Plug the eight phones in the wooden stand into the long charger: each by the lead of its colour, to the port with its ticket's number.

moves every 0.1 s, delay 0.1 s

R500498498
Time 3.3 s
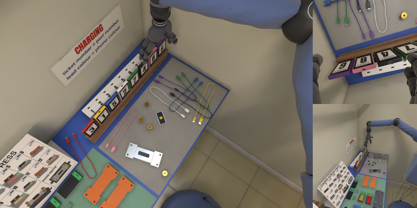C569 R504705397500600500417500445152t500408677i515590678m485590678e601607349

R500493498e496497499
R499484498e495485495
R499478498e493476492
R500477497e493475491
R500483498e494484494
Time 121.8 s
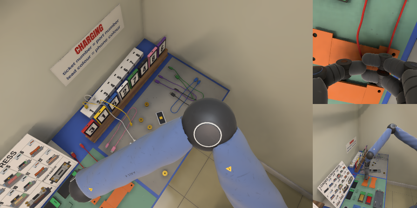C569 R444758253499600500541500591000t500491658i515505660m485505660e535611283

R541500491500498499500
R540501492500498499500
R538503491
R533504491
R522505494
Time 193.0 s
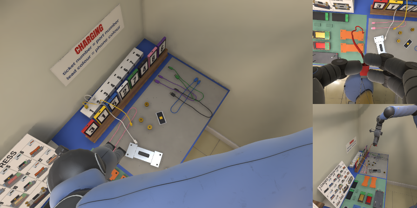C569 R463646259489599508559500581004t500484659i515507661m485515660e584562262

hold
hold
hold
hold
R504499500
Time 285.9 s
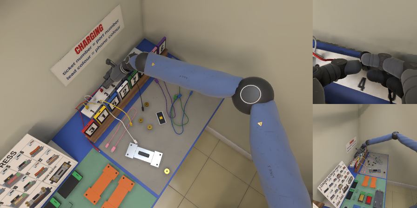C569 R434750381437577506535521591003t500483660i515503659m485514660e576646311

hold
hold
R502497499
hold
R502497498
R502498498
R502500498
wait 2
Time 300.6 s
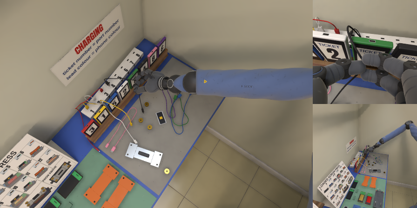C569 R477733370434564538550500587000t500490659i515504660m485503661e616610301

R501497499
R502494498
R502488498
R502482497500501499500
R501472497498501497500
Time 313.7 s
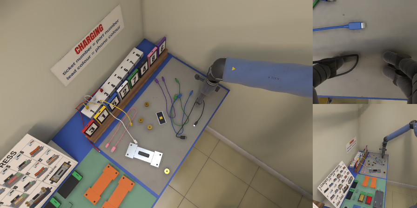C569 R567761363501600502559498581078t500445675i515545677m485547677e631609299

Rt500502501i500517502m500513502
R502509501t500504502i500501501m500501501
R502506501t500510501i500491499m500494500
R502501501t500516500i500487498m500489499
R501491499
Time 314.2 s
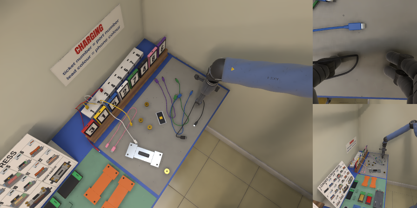C569 R567761363501600501559499581078t500446676i515547678m485547678e632609298

R500482498t500513499i500490493m500490496
R500482497t500495501i500507502m500505501
Ri500510503
R501498499
hold
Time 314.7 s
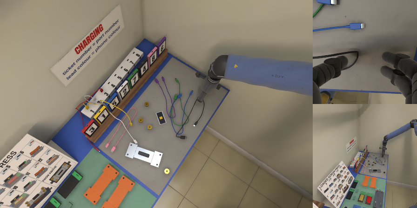C569 R567756363500600500559500581069t500453677i515545678m485545678e633606296

hold
hold
R497494490501502499500
R493490480503505497500e498499500
R488483466505509494500e496493497
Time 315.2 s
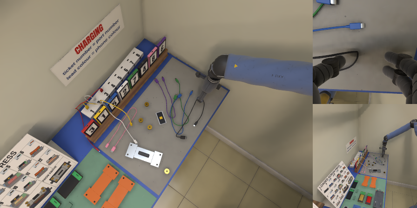C569 R567755361501600501561498579072t500452677i515546678m485546678e634604295

R484478455507512493500
R481478448507513493500
R480481448507512493500
R480491453505509495500e480500504
R479501456502505497500e481508509
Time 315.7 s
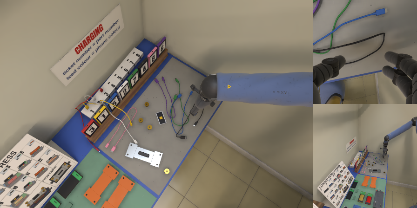C569 R558745337514598513575481564072t500452677i515546678m485546678e629597292

R480510461500502498500
R482513466
R486510474
R491505482
R497502491
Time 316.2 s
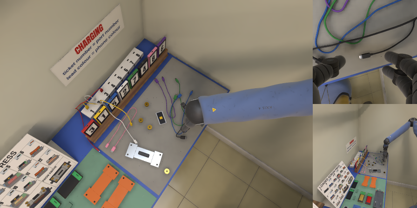C569 R548750320517598513576479561072t500452677i515546678m485546678e621601296

R500500497
hold
R500498499
R500499498
R500503497
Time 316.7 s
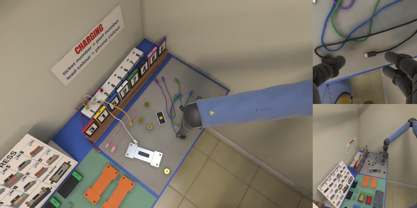C569 R548751319517598513576479561072t500452677i515546678m485546678e621601296

R499507495
R498511495
R498513495
R500511497
R501508497
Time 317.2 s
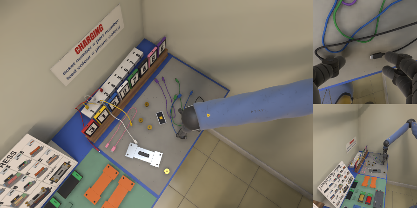C569 R547757317517598513576479561072t500452677i515546678m485546678e618605298

R501504493
R501500488
R501499485e502506503
R500499482e500506503
R497499481
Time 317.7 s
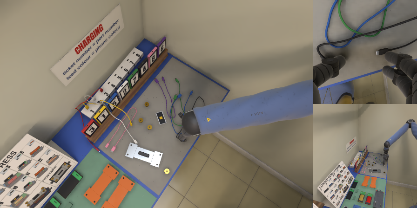C569 R547758311516598513576479561071t500452677i515546678m485546678e619606299

R495499482500500500500
R493499483
R490498484
R488499486
R486499489
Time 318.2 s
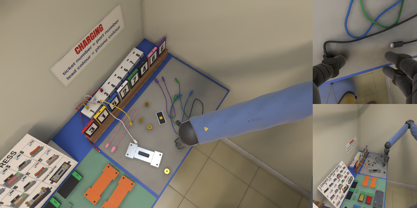C569 R542758302516598513576479561071t500452677i515546678m485546678e615608300

R484499493
R483497495
R489492497
R494487498500502501500
R495485497500511504500
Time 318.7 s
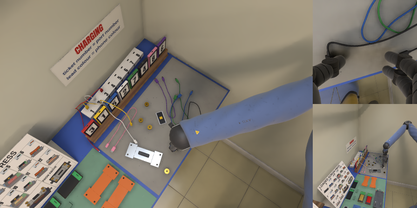C569 R535756301516598513577479560072t500452677i515546678m485546678e611610302

R493486496499522508500e518504501
R488489495497533511500e523508502
R485492494496539512500e524511503
R487494494495534509500e519512503
R490495495496524507500
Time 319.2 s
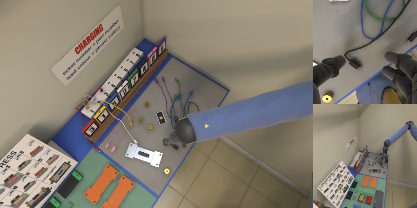C569 R528751298503600502599497510072t500452677i515546678m485546678e621613302

R495497497498513504500
hold
hold
hold
R501498499500500500500
R501498499500499500500t500504494i500496494m500496494
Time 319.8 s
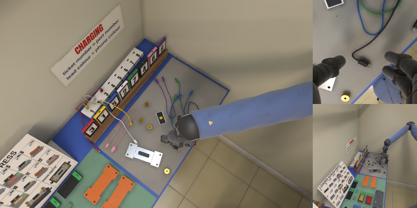C569 R527750297500600500600500498072t500452677i515546678m485546678e624614302

R501499497500493500500t500509489i500488482m500489482
R502499496500484500500t500512483m500489483
R503499494500471500500t500511487i500490489m500491489
R504499492500461500500t500507493i500490497m500490497e498495498
R504499490500455500500i500489499m500489499e497494498
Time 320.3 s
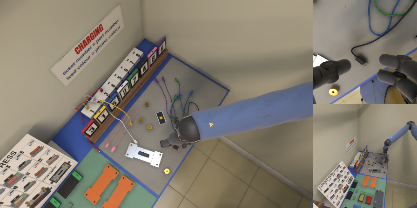C569 R528751295500600500593500537040t500468659i515530660m485530661e623611301

R504499490500452500500t500503500i500495500m500494500e497493498
R504499491500453500500t500505500i500495500m500495500e497493497
R504499491500456500500t500507500i500496500m500496500e498494497
R504499493500467500500
R503499495500478500500t500504500
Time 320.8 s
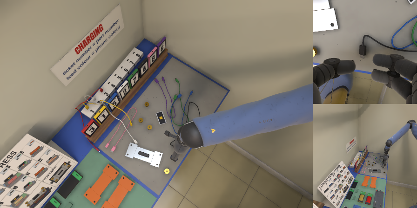C569 R530751291500600501538499592024t500474659i515521660m485521660e622607299

R501499497499489500500t500503500
Rt500499500i500499500m500499500
Rt500501499i500498499m500498499
Ri500499500m500499500
Rt500502500i500501500m500501500
R499502500
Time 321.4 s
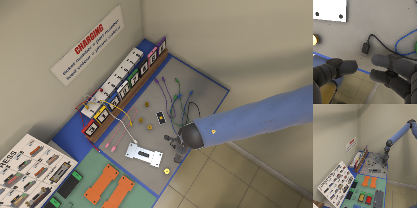C569 R530751290500600500529500596020t500477658i515519660m485519660e622606299

R496507501500499500500
R492513502500498500500
R489518503501497500500
R489519503501497500500
R491518502500498501500
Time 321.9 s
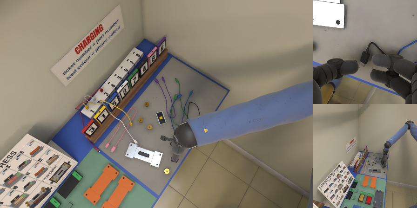C569 R525759292501600500525500597020t500478658i515521660m485520660e615612302

R495515501500499501500
R499512499
R501508499
R501505499
hold
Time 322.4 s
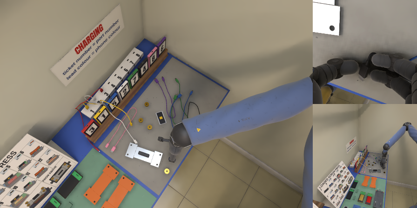C569 R524765292500600500524500597020t500478658i515520659m485520660e612615304

Ri500500501
hold
Ri500500502
hold
hold
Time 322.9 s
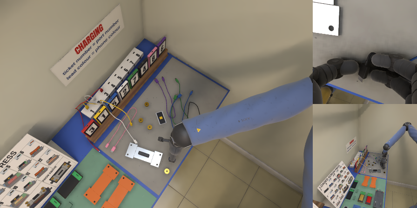C569 R524765292500600500524500597020t500478658i515520660m485520660e612615304

Rt500504500i500497501m500496500
Rt500505500i500496501m500495500
Ri500495500m500495500
Rt500504500i500501500m500495500
Ri500501500m500495500
Rt500498500i500500501m500499500
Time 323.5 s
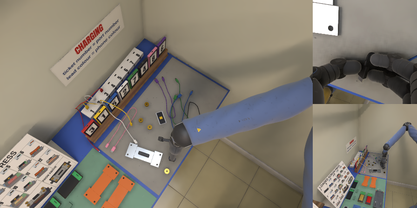C569 R524765292500600500525500597011t500483659i515519660m485515660e612615304

Rt500500499i500497500m500499499
Rt500502498i500495499m500498498
Rt500504498i500495499
Rm500498499
hold
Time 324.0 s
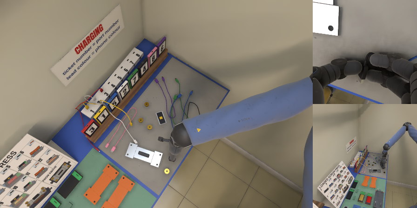C569 R524765292500600500525500597008t500484657i515517659m485512659e612615304

hold
Rm500498500
Ri500497500
hold
Rt500502499m500498499
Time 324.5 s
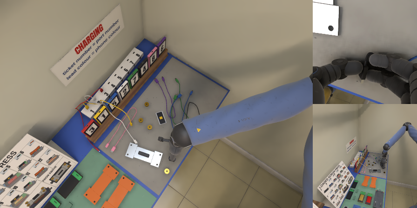C569 R524765292500600500525500597007t500485657i515516659m485512659e612615304

Ri500496499
Rt500503499
Rm500498499
R500497498
R500493498m500497499
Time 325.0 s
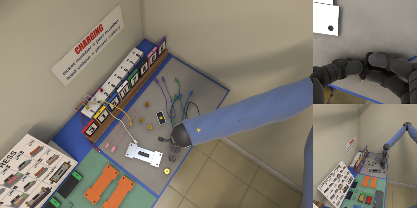C569 R524765292500600500525500597005t500486657i515515659m485512659e612615304

R500491499
R501489500i500498500
R501486499t500503499e504498499
R501483499e506497499
R501480499m500497499e507496498
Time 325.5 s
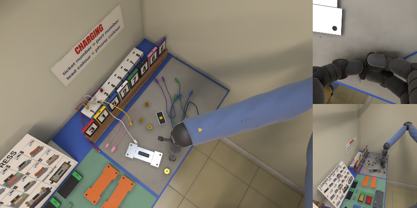C569 R524760292500600500524500597004t500486658i515513659m485511659e615612303

R501481499i500498499e504494497
R501488499
hold
hold
hold
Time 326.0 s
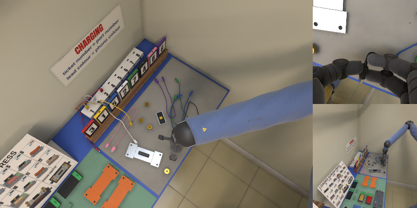C569 R524754292500600500524500597004t500486658i515513659m485511659e616610302

R502491501500503500500t500504498i500497499m500496499
R504481503499508501500t500507497i500495498m500494498
R507467505498516502500t500507496m500493497
R510457507496522502500t500508496i500495498
R510451509495525502500i500495498e533488487
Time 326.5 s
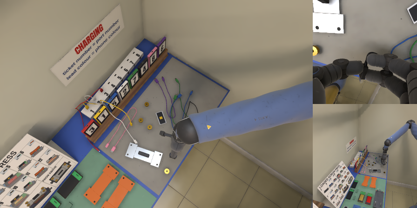C569 R526745294498600498540503591002t500487658i515512659m485510659e626604297

R510448509495527501500e534490487
R509447509492530502500m500493497
R507445508489533504500i500494498
R506445508486535505500
R506444508483537505500
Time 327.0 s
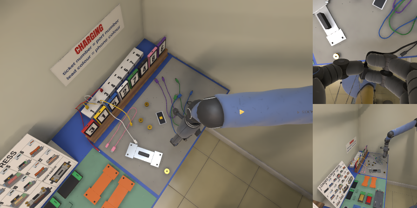C569 R530717299488598487582517555002t500487658i515512659m485510659e648601289

R506443508480538504500e541522496
R506444507479537503500
R506443507477537501500
R506444506475535499500
R505443507473534498500
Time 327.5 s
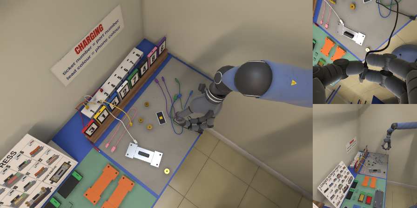C569 R533687302466588468594529481002t500487658i515511659m485510660e668613286

R505444508471532497500e512530508
R504444508470531495500e506531511
R503445507469529494500e502526510
R503446506469526493500e502514504
R503449505470523493500e500513505
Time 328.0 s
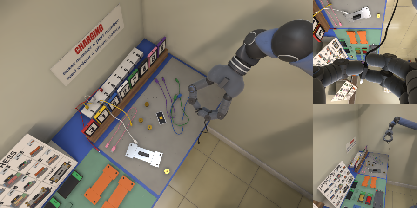C569 R536656307447569450565496424001t500487658i515511659m485510660e675626288

R502460503476517494500e500510504
R500475502483510496500e499504502
R498487500491505498500e498500501
R498495499
hold
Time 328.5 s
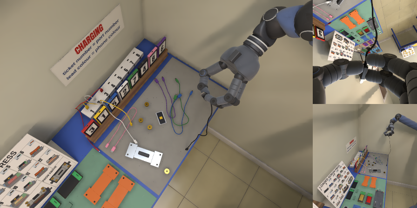C569 R537641309440556443545465418001t500487658i515511659m485510660e676629288

hold
hold
hold
R497500498
hold
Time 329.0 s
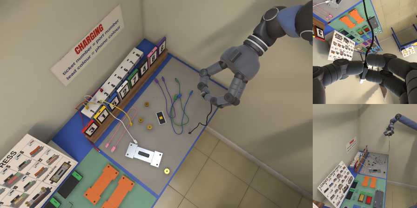C569 R537641308440556443545465418001t500487658i515511659m485510660e676629289

hold
R499499498
hold
hold
hold
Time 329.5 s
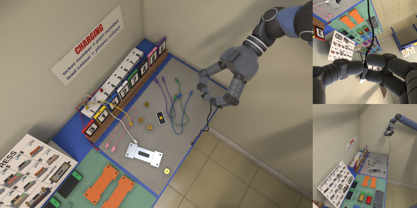C569 R537641308440556443545465418001t500487658i515511659m485510660e676629289

hold
hold
hold
hold
hold
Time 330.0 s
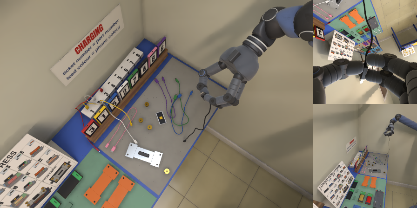C569 R537641308440556443545465418001t500487658i515511659m485510660e676629289

hold
hold
hold
R501498501494503498500
R504498504487508496500
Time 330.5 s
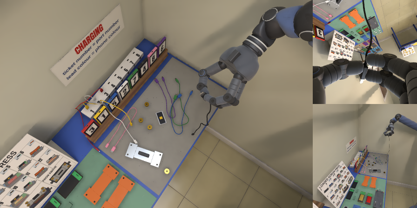C569 R537641308440556443545464418001t500487658i515511659m485510660e676631289

R507497510478513492500e503526507
R510497515469516489500e507526503
R512496516466516487500e503535507
R512496515464515486500e500543509
R510496515464512486500e498543510
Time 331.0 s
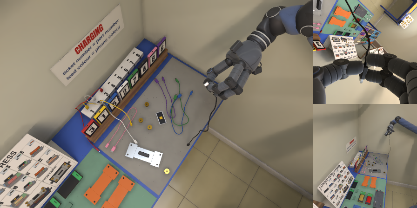C569 R542640315432537436515422439001t500487658i515511659m485510660e679650293

R511496515464510486500e500539506
R508497511470507488500e501531503
R506497507479505491500e499523503
R502498502488502495500e497512503
R500498500
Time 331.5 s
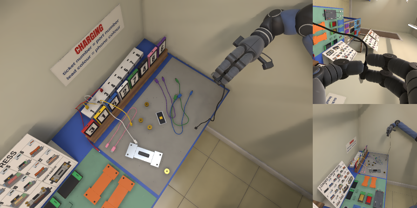C569 R547638323428516432490401487001t500487658i515511659m485510660e679667294

Rt500507497i500496498m500494498
Rt500506497i500497498m500495498
hold
hold
hold
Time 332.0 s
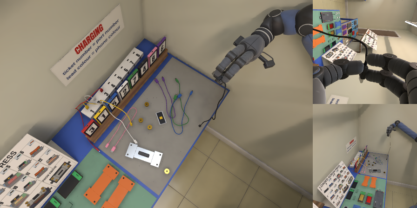C569 R547638323428515432490401489002t500487658i515511659m485510660e679666294

hold
hold
hold
hold
hold
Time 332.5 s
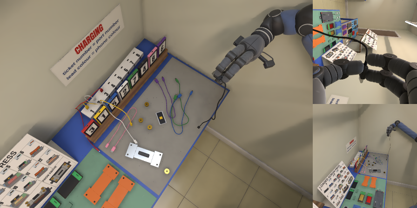C569 R547638323428515432490401489002t500487658i515511659m485510660e679666294

hold
hold
hold
R499499497506500501500
R499499497513499503500
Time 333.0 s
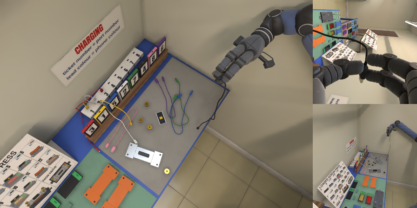C569 R547638323428515432490401488002t500487658i515512659m485510660e680664294

R499498497518497504500i500496498m500494497e500450493
R499498497522496504500t500507496i500495498m500493497e495445494
R499499497524495504500t500508495i500494497m500492496e493447494
R499500497524493504500e490446493
R499499497524492504500
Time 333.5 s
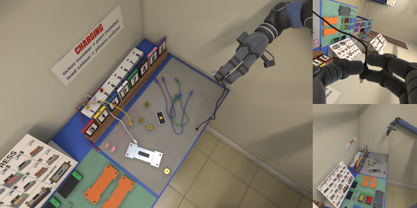C569 R547639322431535437500412452001t500487658i515511659m485510660e679640290

R498498497524491504500
R499498496526489503500e488439483
R499499496528487503500e484440482
R498500497528486503500e483443480
R499501496530483502500e480442477
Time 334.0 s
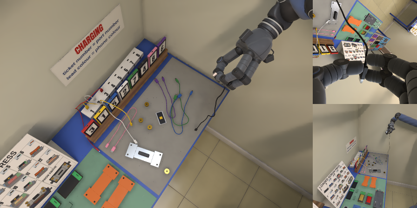C569 R548639322440559446519445419001t500487658i515511659m485510660e675609279

R498502495532480501500e479446477
R497507492532479498500e479460484
R496513488532478496500e482476493
R494517486529478493500e484485498
R491518482526479492500e484486499
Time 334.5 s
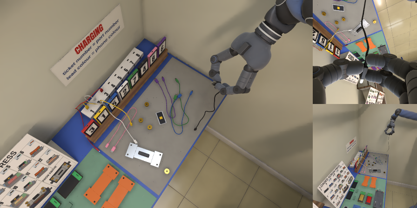C569 R547645319458585469552494415001t500487658i515511659m485510660e668590271

R484520473521483492500e484488500
R478520465515487492500e482489502
R473520460510491493500
R469521458507494494500
R468522456506495495500
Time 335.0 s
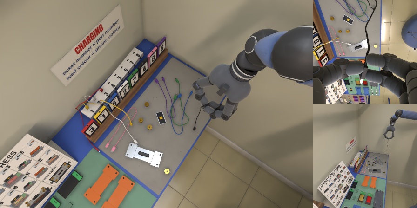C569 R537656303477597488573509432001t500487658i515511659m485510660e659585272

R469522456506495495500
R471525457505497496500
R472529458504500497500
R473532460504502499500
R474533462505503500500
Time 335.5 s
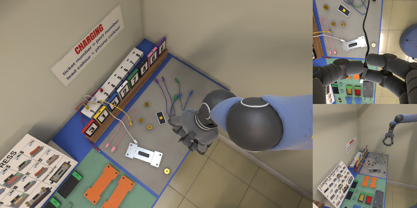C569 R521671281486599498576509436001t500487658i515511659m485510660e642585280

R475534462505504500500
R476534462505505500500
R477536464505505501500
R479537467506506501500
R483537472506507502500
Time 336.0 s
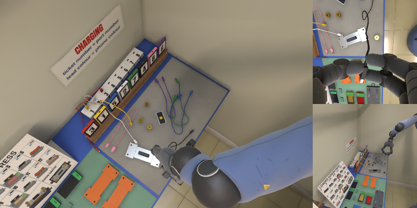C569 R507691262487599510571516431001t500487658i515511659m485510660e618587287

R486536476507508503500
R489533479507508503500e456502503
R490529482506507503500e457501499
R491527483505506503500e458502498
R492524484505505503500
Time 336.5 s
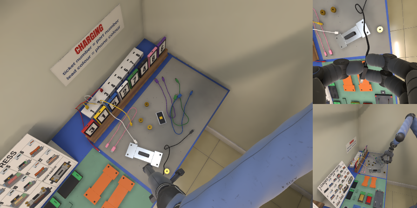C569 R499710251486596524560527425001t500487658i515511659m485510660e592586287

R493522485505505503500
R494522486504505502500
R493521487504505502500
R493521487505505503500
R494521488505505503500
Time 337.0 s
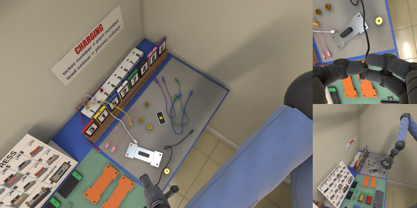C569 R495723244485593534551537422001t500487658i515511659m485510660e567584279

R495521488505505503500
R495521490505505504500
R496521491505505504500e455509483
R497521493505505504500e456514485
R498521493506506504500e453513479
